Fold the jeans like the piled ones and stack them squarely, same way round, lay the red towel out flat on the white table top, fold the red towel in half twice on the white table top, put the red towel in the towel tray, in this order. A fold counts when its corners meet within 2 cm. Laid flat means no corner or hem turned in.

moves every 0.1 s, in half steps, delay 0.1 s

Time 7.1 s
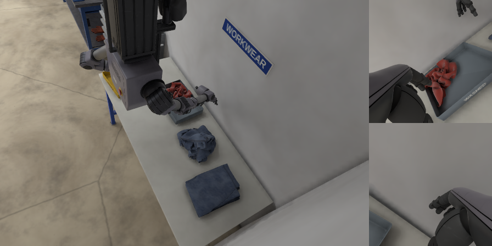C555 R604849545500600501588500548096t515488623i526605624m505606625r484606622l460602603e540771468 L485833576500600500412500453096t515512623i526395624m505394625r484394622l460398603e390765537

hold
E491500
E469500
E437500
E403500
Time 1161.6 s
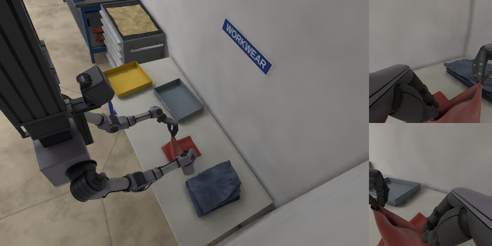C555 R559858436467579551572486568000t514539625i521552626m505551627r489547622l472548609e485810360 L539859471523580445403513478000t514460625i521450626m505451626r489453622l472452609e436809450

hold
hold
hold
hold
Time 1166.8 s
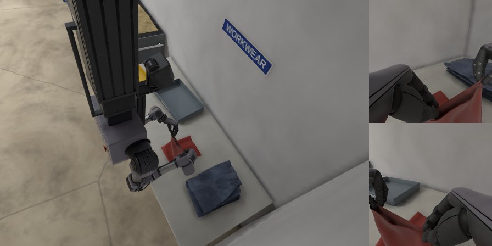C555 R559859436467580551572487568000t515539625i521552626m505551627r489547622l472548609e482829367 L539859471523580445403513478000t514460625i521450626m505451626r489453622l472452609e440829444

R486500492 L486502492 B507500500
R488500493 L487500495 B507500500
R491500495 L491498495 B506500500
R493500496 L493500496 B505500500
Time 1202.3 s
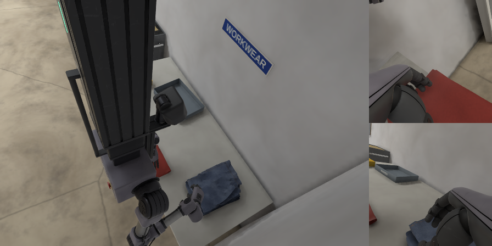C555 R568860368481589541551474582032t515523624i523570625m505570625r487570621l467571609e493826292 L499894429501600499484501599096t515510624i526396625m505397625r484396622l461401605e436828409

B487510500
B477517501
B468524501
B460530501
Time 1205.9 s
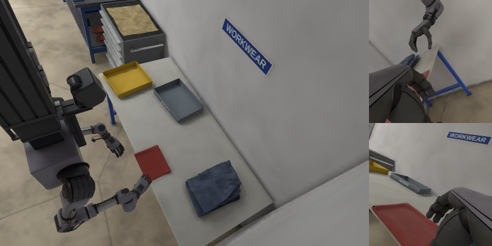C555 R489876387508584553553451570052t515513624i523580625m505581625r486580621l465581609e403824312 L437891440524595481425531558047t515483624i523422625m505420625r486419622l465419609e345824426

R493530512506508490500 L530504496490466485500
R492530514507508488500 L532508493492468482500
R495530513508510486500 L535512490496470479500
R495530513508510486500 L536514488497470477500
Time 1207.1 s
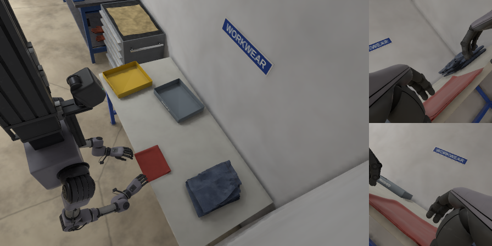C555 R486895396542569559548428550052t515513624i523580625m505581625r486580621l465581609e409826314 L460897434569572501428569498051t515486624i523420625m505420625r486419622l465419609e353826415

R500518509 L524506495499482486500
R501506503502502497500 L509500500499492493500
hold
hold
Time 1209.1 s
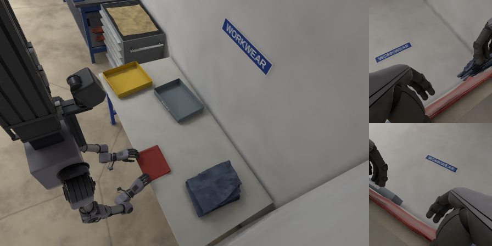C555 R493902401553557563541418540052t515513624i523580625m505581625r486580621l465581609e428830324 L473902438581558511444582488051t515486624i523420625m505420625r486419622l465419609e373830423

R522500515 L523500513
R523498513 L524500514
R519498511 L521498512
R512492507 L512490507
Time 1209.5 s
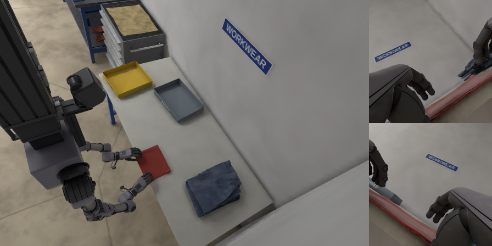C555 R498902404553557563541418540052t515513624i523580625m505581625r486580621l465581609e432830327 L478902440581557512444582488051t515486624i523420625m505420625r486419622l465419609e378830426

R505484503 L505484503
R500486500 L500488500
hold
hold
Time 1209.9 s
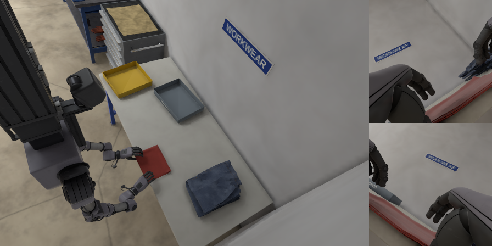C555 R499899404553557562541418540052t515513624i523580625m505581625r486580621l465581609e431830326 L479900441581558511444582488051t515486624i523420625m505420625r486419622l465419609e377830425

hold
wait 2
Rt500504500i500497500m500497500r500497500l501497500 Lt500497500i500503500m500503500r500503500l501504500
Rt500506500i500495500m500495500r500495500l501496500 Lt500495500i500505500m500505500r500505500l501506500
Rm500495500l501496500 Lm500505500r500505500
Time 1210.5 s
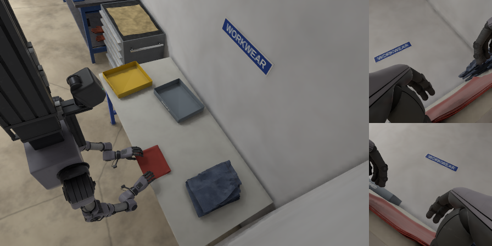C555 R499899404553557562541418540049t515515624i523578625m505579625r486578621l465579609e431830326 L479900441581557512444582488049t515485624i523421625m505421625r486421622l465422609e377830425

Rt500504500i500496500m500495500r500495500l501496500 Lt500496500i500505500m500505500r500505500l501505500
Rt500504500i500496500m500495500r500496500l501496500 Lt500496500i500505500m500505500r500505500l501505500
R500500500t500499500m500495500r500496500l501496500 Lt500501500i500505500m500505500r500505500l501505500
Rt500498500i500496500m500495500r500496500l501496500 Li500505500m500505500r500505500l501505500
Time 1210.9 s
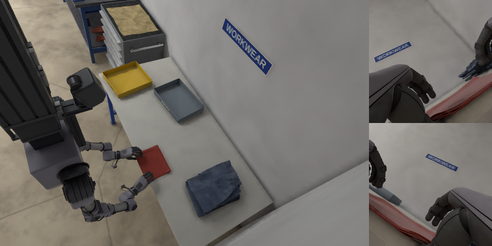C555 R499899404553557562541418540039t515519624i523573625m505572625r487572621l466574609e431830326 L479900441581557511444582488038t515481625i523428625m505428625r487428622l467428609e377830425

Rm500495500r500496500l501496500 Li500505500m500505500r500505500l501505500
Ri500497500m500495500r500496500l501495500 Li500505500m500505500r500505500l501505500
Ri500497500m500495500r500496500l501495500 Li500505500m500505500r500505500l501505500
Ri500497500m500495500r500496500l501495500 Li500505500m500505500r500505500l501504500
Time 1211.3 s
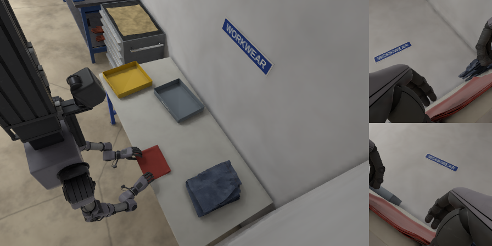C555 R499899404553557563541418540035t515517624i522569625m505565625r487567621l468567609e431830326 L479900441581557512444582488033t515483624i522435625m505435625r488435622l468435609e377830425

Ri500497500m500495500r500496500l501495500 Li499505500m500505500r500505500l501504500
Ri500497500m500495500r500496500l501495500 Li499505500m500505500r500505500l501504500
Ri500497500m500495500r500496500l501494500 Li499506500m500505500r500505500l501504500
Ri500497500m500495500r500496500l501494500 Li499506500m500505500r500505500l501505500
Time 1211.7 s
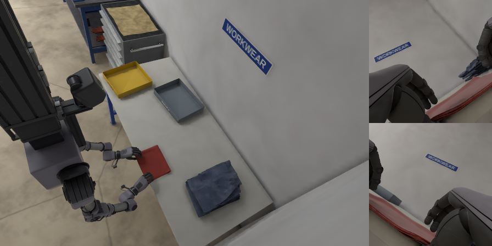C555 R499899404553557563541418540030t515517624i522565625m505559625r488562621l469561610e431830326 L479900441581557512444582488027t515483624i521441626m505441626r488441622l469441609e377830425

Ri500497500m500495500r500496500l501494500 Li499506500m500506500r500505500l501505500
Ri500497500m500495500r500496500l501494500 Li499506500m500506500r500506500l501505500
Ri500497500m500495500r500496500l501494500 Li499506499m500506500r501506500l501505500
Ri500497500m500495500r500496500l501494500 Li499507499m500506500r501506500l501505500
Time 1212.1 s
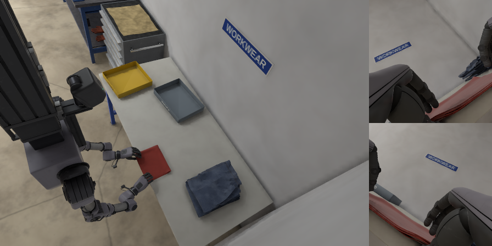C555 R499899404553557563541418540026t515517624i522562625m505554626r488558621l470554610e431830326 L479900441581557512444582488020t515483624i521447626m505448626r489447622l470446609e377830425

Ri500497500m500494499r500496500l501495500 Lt500493500i500503499m500501499r500505500l501505500
Ri500496500r500495500 Lt500486498i500504498m500502498
Ri500496500m500497500r500495500 Lt500485499i500504499m500502499
Ri500496500r500495500 Lt501488498i500502499
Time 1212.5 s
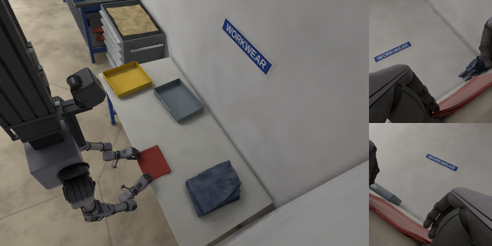C555 R499899404553557562541418540021t515517624i521557625m505547625r489552622l472549610e431830326 L478900441581558511443582488008t515478624i520457623m505451624r489452622l472451609e376830425

Ri500496500r500496500 Lt501490499m500503500
Ri500496500r500497500 Lt500490499m500503500
Ri500496500
Ri500496500 Lt500490498
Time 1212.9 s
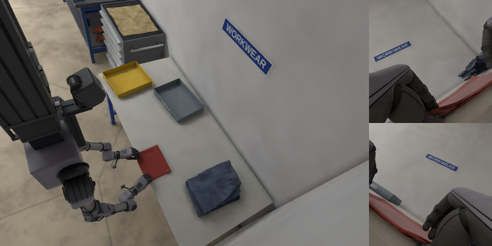C555 R499899404553557562541418540018t515517624i521553625m505547625r489547622l472548610e431830326 L478900440581558511443581488004t515474625i520456623m505455625r489453622l472452609e376830425

Ri500496500
Rt500508500
Rt501514499i500498499m500498499
Rt500508500i500499500m500499500
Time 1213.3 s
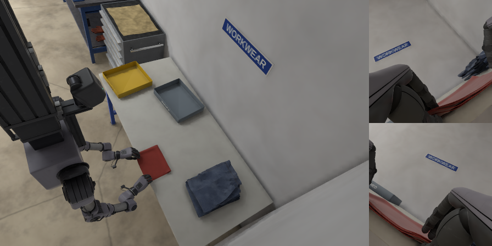C555 R499899404553557562541418540012t515520624i521549625m505546625r489547622l472548610e431830326 L478900440581558511443581488004t515474625i520455623m505455625r489453622l472452609e376830425

Rt500509500i500499500m500499500
Rt500511498i500496499m500499499
hold
Rt500511497i500496498
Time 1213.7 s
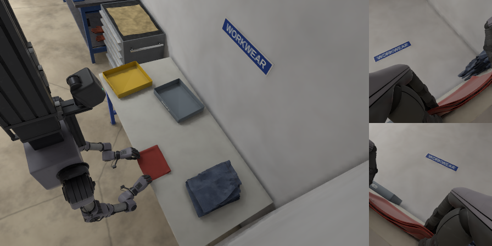C555 R498900404553558562541418541004t515527624i520546624m505546625r489547622l472548610e430830326 L478900440581558511443581488003t515474625i520455624m505455625r489453622l472452609e376830425

Rt500510498 L505496503
R505498503i500497499 L505498503
L503500502
R503500502
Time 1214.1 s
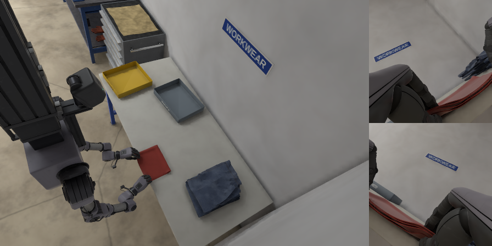C555 R498900404553558562541418540004t515528624i520546624m505546625r489547622l472548610e430830326 L478900440581558511443582488003t515473624i520455624m505455625r489453622l472452609e376830425

R504500500 L503502502
R503502499 L501502503
R503502499 L499502502
R501504498 L499504502
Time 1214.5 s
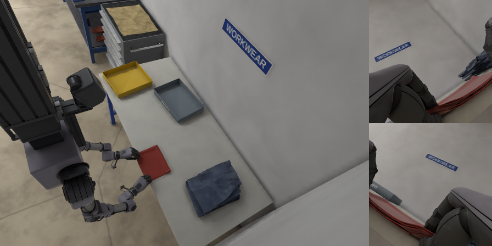C555 R498900404553557563541418540003t515528624i520546624m505546625r489547622l472548610e431830326 L478900440581557511444582488003t515473624i520455624m505455625r489453622l472452609e376830425

R499504497 L497504501
R499504497t501509498 L497504501t500490498i500503499
R498504496 L496504500t500492498
R498504496t501510498 Lt501491498
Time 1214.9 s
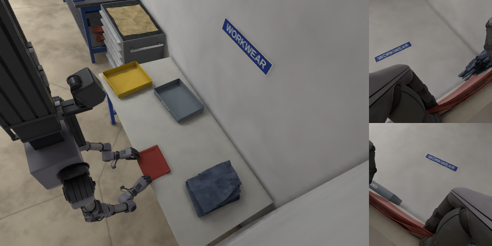C555 R498901403553557563541418540003t515528624i520546624m505547625r489547622l472548610e431830326 L477901441581557511444582488003t515472624i520454624m505454626r489453622l472452609e377830425

Rt501511497i500496498 L497504498t501490497i500505498m500503498
R498504496t501513497i500495498m500497499 L494504499
R496504495t501514496m500496498 L494504499
R496504495t501514496i499493497 L494504499t501487497i500506498
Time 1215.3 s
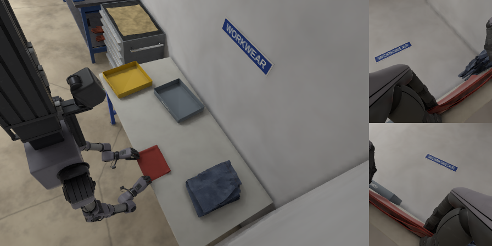C555 R498901403553557563540418540003t515529624i520547625m505547626r489547622l472548610e431830326 L477902440581557511444582488003t515472624i520454624m505453625r489453622l472452609e377830426

R496506495t501515496i499492497 L496504500t501485496i499507497m500504498
R496506495t501517495m500495497 L496504500t501484496i499508497
Rt502518495i499491496m500494497 L494504499t501482495m500505497
R496506495t502519494i499491496 Lt501481494i499509496
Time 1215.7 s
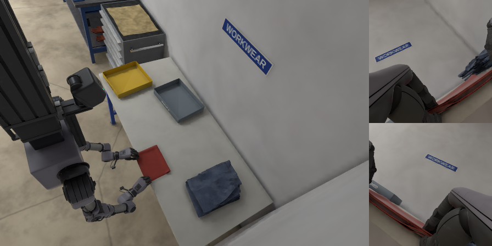C555 R497901402553557563540418540003t515529625i520547624m505548625r489547622l472548610e432830326 L476902440581557511444582488002t515471624i520453624m505453626r489452622l472452609e377830426

Rt502521494i499490496 L494506499t501480494m500506497
Rt502522493m500493497 Lt502480493i499511495
R496504495t502523492i499490495 Lt502478493
Rt502523492i499488495 Lm500507496
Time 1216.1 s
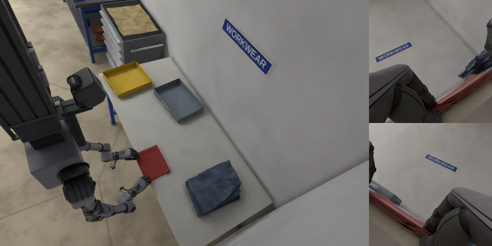C555 R497902402554556563540418540003t515530625i520547625m505548626r489547622l472548610e432830326 L476902440582557511444582488002t515470624i520453625m505453626r489452622l472452609e377830426

Li499512495
Rm500492496
hold
Lt502478492
R498502496 L496502500
R499496497 L496496500
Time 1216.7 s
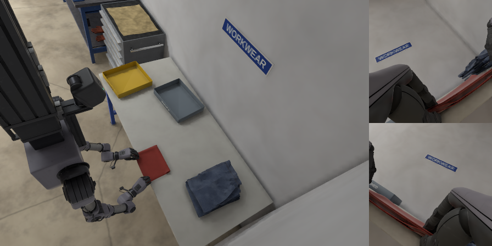C555 R497901402554556563540418540003t515530625i520547625m505548626r489547622l472548610e431830326 L476902440582557511444582488002t515469624i520453625m505452626r489452622l472452609e377830426

R499490497498500503500 L497490501501502503500
R499488497 L499484502500502504500
R501484498498498503500 L501482503497502505500
R504482500497496505500 L502482504495504504500
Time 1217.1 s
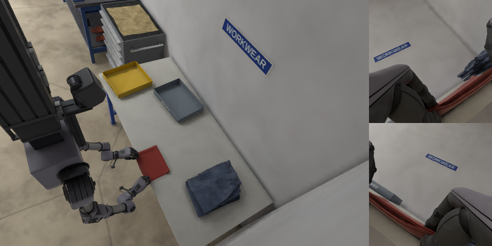C555 R497900402552558563542419540002t515531624i520547625m505548626r489547622l472548610e428830324 L475900440580559510442581488001t516469624i520453625m505453626r489452622l472452609e374830424

R506482501496494507500 L504482505496506507500
R508482502496494507500 L504482505496506507500
R506480501498494508500 L504482505496506507500
R507482499497494510500 L504482505494506506500
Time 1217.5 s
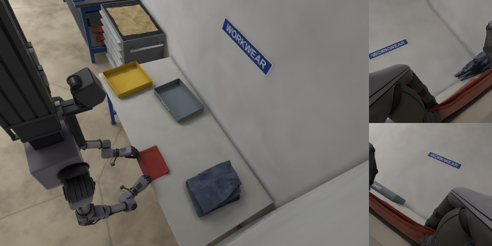C555 R498896403547562563544422544001t515531624i520547625m505547626r489547622l472548610e424830321 L476897440578562505439578488001t516469624i520453625m505453625r489453622l472452609e369830422

R506482501495494509500 L504482505494504506500
R508480502496496507500 L504482505496504507500
R507484499497496505500 L504486505496504507500
R505490498 L502490504
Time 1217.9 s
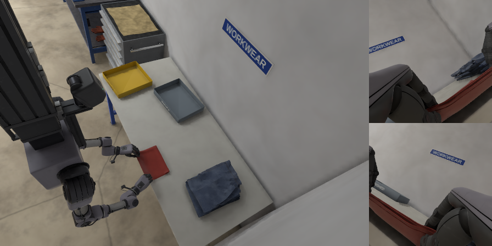C555 R499892403540566563547426548001t515531624i520547625m505547626r489547622l472548610e420829319 L477893441575566500434574488001t516469624i520453625m505453625r489453622l472452609e365829420

R503496499499500502500
hold
hold
hold
